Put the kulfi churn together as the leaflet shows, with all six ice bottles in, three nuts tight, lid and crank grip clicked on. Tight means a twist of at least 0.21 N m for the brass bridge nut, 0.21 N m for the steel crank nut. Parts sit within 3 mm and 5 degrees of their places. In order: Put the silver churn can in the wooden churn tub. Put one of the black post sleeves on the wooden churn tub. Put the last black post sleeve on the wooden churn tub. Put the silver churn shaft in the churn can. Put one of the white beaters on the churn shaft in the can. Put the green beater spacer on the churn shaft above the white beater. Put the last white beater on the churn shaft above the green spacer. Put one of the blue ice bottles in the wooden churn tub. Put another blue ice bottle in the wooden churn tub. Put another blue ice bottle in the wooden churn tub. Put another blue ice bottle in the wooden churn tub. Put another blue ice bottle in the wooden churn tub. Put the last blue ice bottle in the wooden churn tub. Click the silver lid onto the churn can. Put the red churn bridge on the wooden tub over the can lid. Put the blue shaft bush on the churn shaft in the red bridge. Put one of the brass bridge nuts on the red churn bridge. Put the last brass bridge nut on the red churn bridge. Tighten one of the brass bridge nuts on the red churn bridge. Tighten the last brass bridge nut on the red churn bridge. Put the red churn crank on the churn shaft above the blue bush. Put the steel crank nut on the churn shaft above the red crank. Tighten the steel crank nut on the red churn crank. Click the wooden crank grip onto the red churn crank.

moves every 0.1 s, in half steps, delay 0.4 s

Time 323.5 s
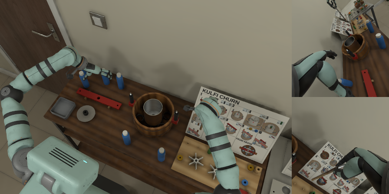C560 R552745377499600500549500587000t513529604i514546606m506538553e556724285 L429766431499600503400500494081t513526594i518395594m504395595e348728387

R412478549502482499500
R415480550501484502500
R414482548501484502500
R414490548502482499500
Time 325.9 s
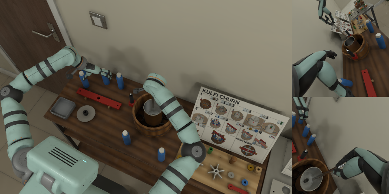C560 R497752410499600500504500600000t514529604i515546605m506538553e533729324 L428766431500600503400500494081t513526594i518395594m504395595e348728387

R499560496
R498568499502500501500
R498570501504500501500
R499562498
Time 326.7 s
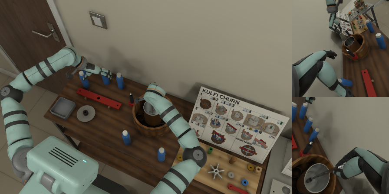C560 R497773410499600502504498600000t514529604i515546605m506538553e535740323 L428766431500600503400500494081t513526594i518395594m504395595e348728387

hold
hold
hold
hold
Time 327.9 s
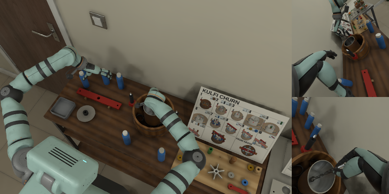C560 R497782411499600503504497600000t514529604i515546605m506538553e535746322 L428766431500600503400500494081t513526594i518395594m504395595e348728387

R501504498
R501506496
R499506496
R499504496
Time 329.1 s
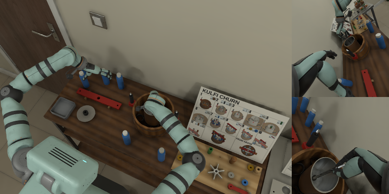C560 R497789411499600504504496600000t514529604i515546605m506538553e535750322 L428766431500600503400500494081t513526594i518395594m504395595e348728387

R499496496
hold
hold
R499502496499500498500
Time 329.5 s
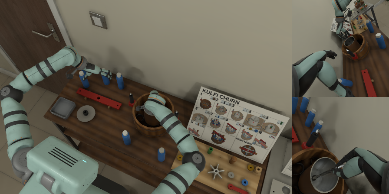C560 R498788411499600503504497600000t514529604i515546605m506538553e535750322 L428766431500600503400500494081t513526594i518395594m504395595e348728387

R497508497
R497508497
R501496498
hold
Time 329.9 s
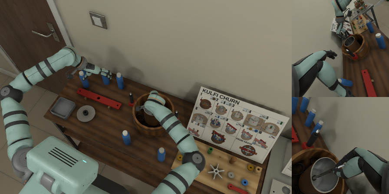C560 R497788411499600503504497600000t514529604i515546605m506538553e535750322 L428766431500600503400500494081t513526594i518395594m504395595e348728387

hold
hold
hold
R501498496
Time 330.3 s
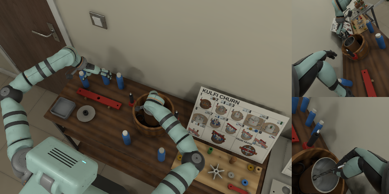C560 R497788411500600503504497600001t514529604i515546605m506538553e535750322 L428766431500600503400500494081t513526594i518395594m504395595e348728387

R501496496
R503484495501500502500
R500472494
R500466494
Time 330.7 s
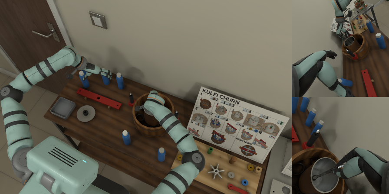C560 R497788411500600503504497600001t514529604i515546605m506538553e535750322 L428766431500600503400500494081t513526594i518395594m504395595e348728387

R501468496499500502500
R501478498
hold
hold
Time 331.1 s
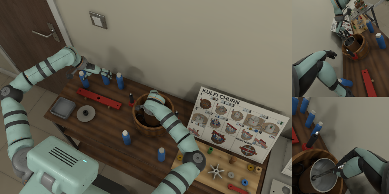C560 R497785410499600503504497600001t514529604i515546605m506538553e535749322 L428766431500600503400500494081t513526594i518395594m504395595e348728387

hold
hold
R499496496
hold
hold
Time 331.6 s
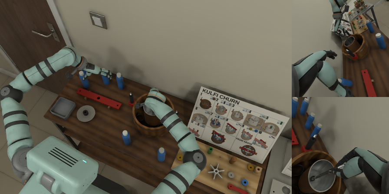C560 R497782410498600503504498600001t514529604i515546605m506538553e536747322 L428766431500600503400500494081t513526594i518395594m504395595e348728387

R499498498
R500500500
R501502502
R502504501
R502506499
R501508498
R501508498
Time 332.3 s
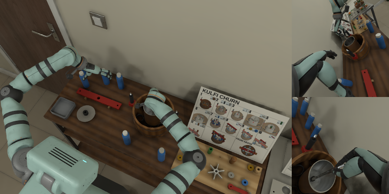C560 R497782410498600502504498600001t514529604i515546605m506538553e535747322 L428766431500600503400500494081t513526594i518395594m504395595e348728387

R499506498502500499500
R497506497
R496506495
R499504496
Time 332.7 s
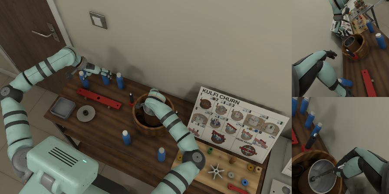C560 R497785411498600502504498600001t514529604i515546605m506538553e535748322 L428766431500600503400500494081t513526594i518395594m504395595e348728387

R499504496501500498500
R498506494
R498506494
R499506496
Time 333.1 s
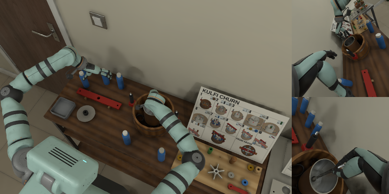C560 R497787411499600503504497600001t514529604i515546605m506538553e535749322 L428766431500600503400500494081t513526594i518395594m504395595e348728387

R501496498
hold
hold
hold
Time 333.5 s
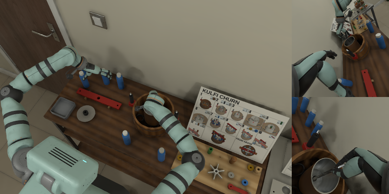C560 R497789411500600504504496600001t514529604i515546605m506538553e535750322 L428766431500600503400500494081t513526594i518395594m504395595e348728387

hold
hold
hold
R501500496
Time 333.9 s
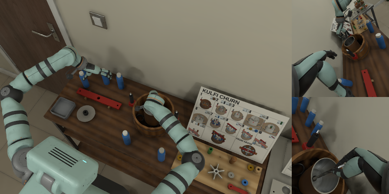C560 R497788411500600504504496600001t514529604i515546605m506538553e535750322 L428766431500600503400500494081t513526594i518395594m504395595e348728387

R501504496
R501504498
hold
R499496498
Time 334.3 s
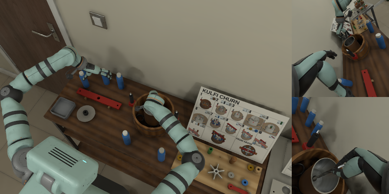C560 R497788411500600504504496600001t514529604i515546605m506538553e535750322 L428766431500600503400500494081t513526594i518395594m504395595e348728387

hold
R501498498
hold
hold
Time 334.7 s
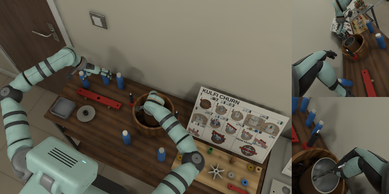C560 R497788411500600504504496600001t514529604i515546605m506538553e535750322 L428766431500600503400500494081t513526594i518395594m504395595e348728387

hold
R501486498
R501472498499500502500
R501464498
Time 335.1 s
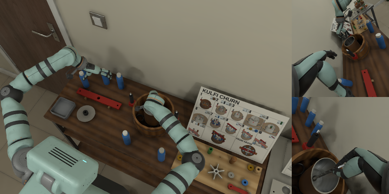C560 R497788411500600504504496600001t514529604i515546605m506538553e535750322 L428766431500600503400500494081t513526594i518395594m504395595e348728387

R503466497
R503478497
R501490496
hold
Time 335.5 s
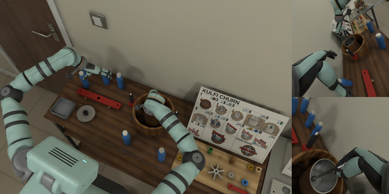C560 R497785411499600503504497600001t514529604i515546605m506538553e535749322 L428766431500600503400500494081t513526594i518395594m504395595e348728387

hold
R501498498
R502500499
R503502503
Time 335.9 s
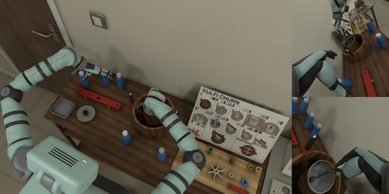C560 R497782411499600503504497600001t514529604i515546605m506538553e535747322 L428766431500600503400500494081t513526594i518395594m504395595e348728387

R502504501
R502506499
R499506498
R499506496
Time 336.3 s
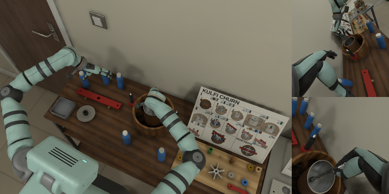C560 R497782411499600503504497600001t514529604i515546605m506538553e535747322 L428766431500600503400500494081t513526594i518395594m504395595e348728387

R498504494
R498504494
R501506496
R501506496502500501500
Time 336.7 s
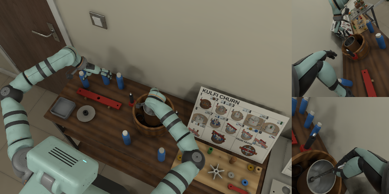C560 R498785412499600503504497600001t514529604i515546605m506538553e535748323 L428766431500600503400500494081t513526594i518395594m504395595e348728387

R500506494
R500506494
R501504496502500499500
R499504496
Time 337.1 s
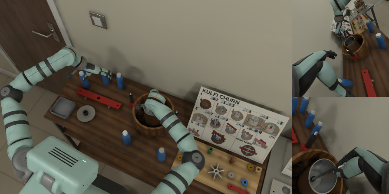C560 R497787411499600503504497600001t514529604i515546605m506538553e535749322 L428766431500600503400500494081t513526594i518395594m504395595e348728387

hold
hold
R501496498
hold
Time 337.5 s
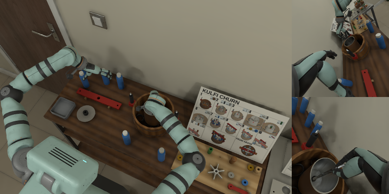C560 R497788411499600505504495600001t514529604i515546605m506538553e535751321 L428766431500600503400500494081t513526594i518395594m504395595e348728387

hold
hold
hold
hold
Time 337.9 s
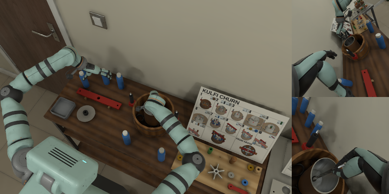C560 R497788411499600505504496600001t514529604i515546605m506538553e535751321 L428766431500600503400500494081t513526594i518395594m504395595e348728387

Rt500507498i500493497
Rt500501500i500499500
Rt500499500i500501500
R501498496t501498500i501501500
Rt500498500i500502500
Rt500498500i500502500
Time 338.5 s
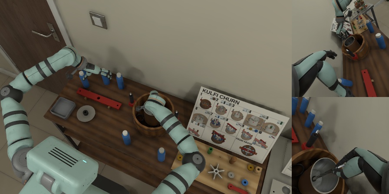C560 R497788411499600505504496600002t514528605i514547606m506538553e535751321 L428766431500600503400500494081t513526594i518395594m504395595e348728387

Rt499493500i499510500m500499503
Rt499488500i499514500m500499506
Rt499484500i499518500m500498506
Rt500487500i499515500m499500506
Rt500492500
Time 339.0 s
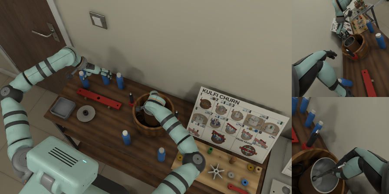C560 R497789411499600505504496600005t514526605i515549606m506538553e535751321 L428766431500600503400500494081t513526594i518395594m504395595e348728387

Rm500501503
hold
Rm500500501
hold
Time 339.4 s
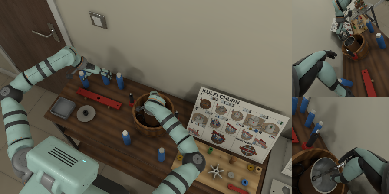C560 R497789411499600505504496600028t513511605i513566606m506536559e535751321 L428766431500600503400500494081t513526594i518395594m504395595e348728387

hold
R499484498
R498458499
R507442488500502500500
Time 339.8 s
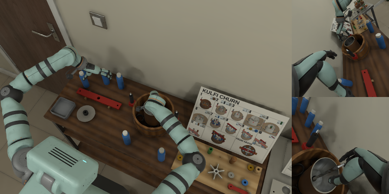C560 R497789411499600505504496600034t513507605i513571606m505537562e535751321 L428766431500600503400500494081t513526594i518395594m504395595e348728387

R526448469501504502500
R545468449501508504500
R563498429500514508500
R572520418499518511500
R573528416500518508500
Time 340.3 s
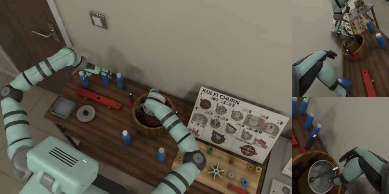C560 R498781410498600505505495600034t513507605i513571606m505537562e536747321 L428766431500600503400500494081t513526594i518395594m504395595e348728387

R571528416500516508500
R569526417500514508500
R567526416498514509500
R567526418498514507500
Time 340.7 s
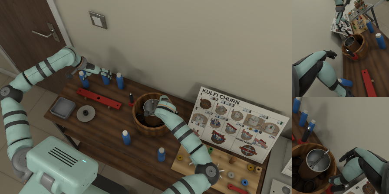C560 R510780397494600506515495599034t513507605i513571606m505537562e548746307 L428766431500600503400500494081t513526594i518395594m504395595e348728387

R568528419500514506500
R567526422500514508500
R565528423500514508500
R563538425500516508500
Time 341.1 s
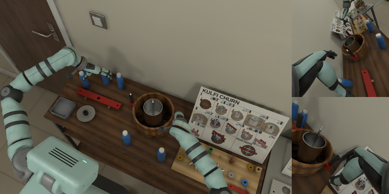C560 R525786379489599508526495596034t513507605i513571606m505537562e557747285 L428766431500600503400500494081t513526594i518395594m504395595e348728387

R555552434500516508500
R546570445500518508500
R536580458500518508500
R523584470500516508500
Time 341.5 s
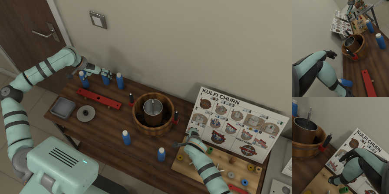C560 R542794359483598511538496592034t513507605i513571606m505537562e559741259 L429766431500600503400500494081t513526594i518395594m504395595e348728387

R511578480500512508500
R503560491499508504500
R499536496501506502500
R498514499
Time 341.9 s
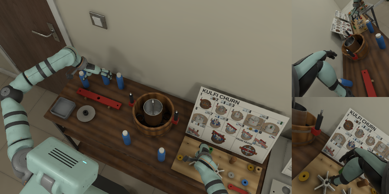C560 R551808349479597514549498587034t513507605i513571606m505537562e558743252 L429766431500600503400500494081t513526594i518395594m504395595e348728387

hold
hold
hold
hold
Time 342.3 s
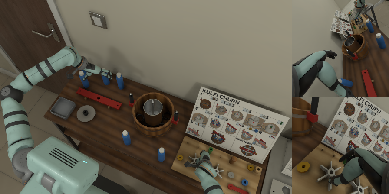C560 R552822347475596515555501584034t513507605i513571606m505537562e557751252 L429766431500600503400500494081t513526594i518395594m504395595e348728387

hold
R498496501
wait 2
R496516501t500501500i500499500
R492536502t500504500i500496500
R490538503
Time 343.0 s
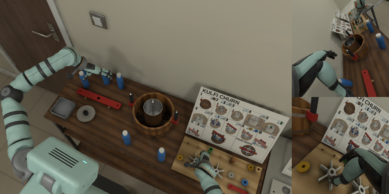C560 R552822347476596516555501583034t513507605i513571606m505537562e557751252 L429766431500600503400500494081t513526594i518395594m504395595e348728387

R492530502t500504500i500496500
R494514502t500501500
R498502499t500506499i500493499m500500499
Rt499500500i500499500m500499500
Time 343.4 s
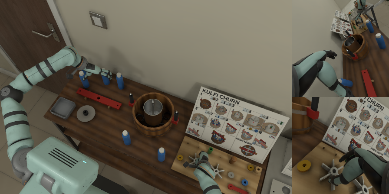C560 R551826348476596515555501583032t513508605i513570606m505537562e557755253 L429766431500600503400500494081t513526594i518395594m504395595e348728387

Rt499501500m500500501
Rt500502500i500498500m500500501
Rt500505500i500494500
Rt500505500
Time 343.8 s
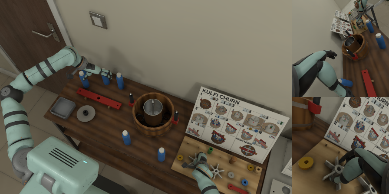C560 R551831348476596515555501583026t513512605i513565606m505537562e556759254 L429766431500600503400500494081t513526594i518395594m504395595e348728387

Rt500505500i500495500
Rt500505500i500494500
Rt500505500i500494500
Rt500505500i500494500
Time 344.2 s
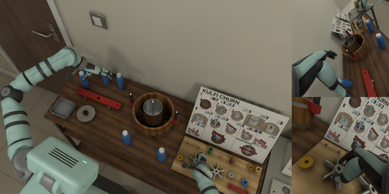C560 R551831348476596515555501583020t513516605i513560606m505537563e556759254 L429766431500600503400500494081t513526594i518395594m504395595e348728387

Rt500501500i500498500
Rt500504499i500495498m500500499
Rt501509498i501491497m500500497
Rt501512497i502489496
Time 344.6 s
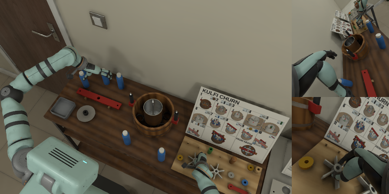C560 R551831348476596515555501583012t513521605i513555606m505537563e556759254 L429766431500600503400500494081t513526594i518395594m504395595e348728387

Rm500500497
Rt501512497i502489497m500500497
Ri501489497
Rm500500497
hold
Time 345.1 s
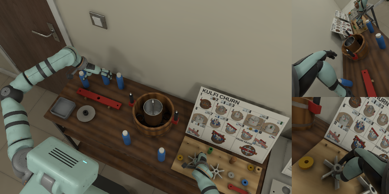C560 R551831348476596515555501583011t513521605i513553605m505537560e556759254 L429766431500600503400500494081t513526594i518395594m504395595e348728387

R498494499
R499480498m500500498
R500462500
R498440501500498500500
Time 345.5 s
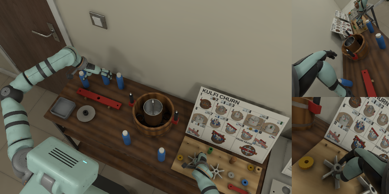C560 R551831348476596515555501583010t513522604i513553605m505537557e556759254 L429766431500600503400500494081t513526594i518395594m504395595e348728387

R493424504500496500500m500501498
R488410510500496500500
R484400515500496500500e506442513
R475402528500494500500
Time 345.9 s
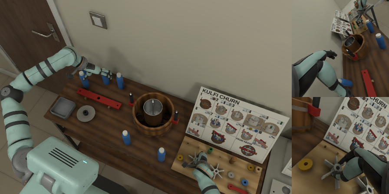C560 R551827348476596516555500583010t513522604i513553605m505537555e557756253 L429766431500600503400500494081t513526594i518395594m504395595e348728387

R466412539
R455426551500496500500
R444442558500494500500
R441452563
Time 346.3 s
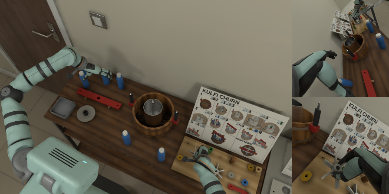C560 R549808351476596515553500585011t513522604i513553605m505538553e558744254 L429766431500600503400500494081t513526594i518395594m504395595e348728387

R441456563501496502500
R440458564
R436460567502496499500
R436462567502496499500
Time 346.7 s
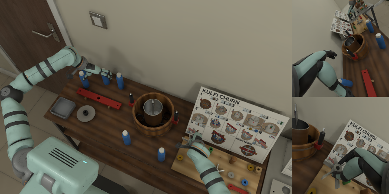C560 R539792362475596514550500587011t513522604i513553605m505538553e559743264 L429766431500600503400500494081t513526594i518395594m504395595e348728387

R438462566502496499500
R436464565
R434462565500496500500
R436460565
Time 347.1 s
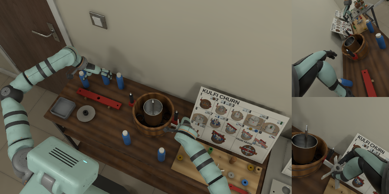C560 R526784377474596513547501588011t513522604i513553605m505538553e557746282 L429766431499600503400500494081t513526594i518395594m504395595e348728387

R438458564502496499500
R442468565502496499500
R449482561502496501500
R463502544
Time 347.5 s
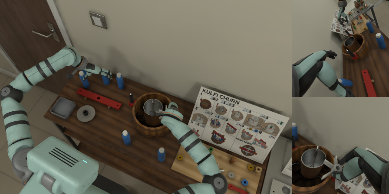C560 R512776392474596512545501589011t513522604i513553605m505538553e551745302 L428766431500600503400500494081t513526594i518395594m504395595e348728387

R477516528502498499500
R491512511
hold
R501498496502500501500
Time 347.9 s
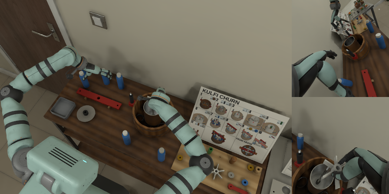C560 R499770407474596511542501591011t513522604i513553605m505538553e540742318 L428766431500600503400500494081t513526594i518395594m504395595e348728387

hold
hold
hold
hold
